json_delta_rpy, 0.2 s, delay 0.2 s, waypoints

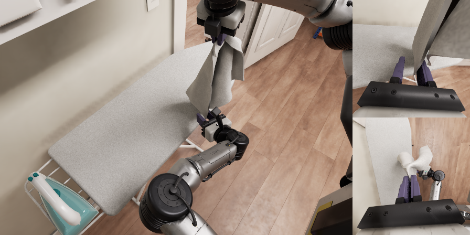R 542 -170 1306, 5 -34 -94, -99 -14 0, 4. L 534 -162 970, 91 -34 -25, -35 -94 0, 30. Base. Camera 319 291 1640, 35 -46 -81, -78 -63 2

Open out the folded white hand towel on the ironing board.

{"right": {"position": {"x": 0.3, "y": 0.2, "z": 0.5}, "rotation": {"roll": 0.1, "pitch": -0.3, "yaw": -0.1}, "grip": 0.00}, "left": {"position": {"x": 11.2, "y": -5.1, "z": -2.4}, "rotation": {"roll": 0.0, "pitch": 0.0, "yaw": -0.1}}, "base": {"forward": 0.0, "left": -0.1, "turn_left": 0.0}}
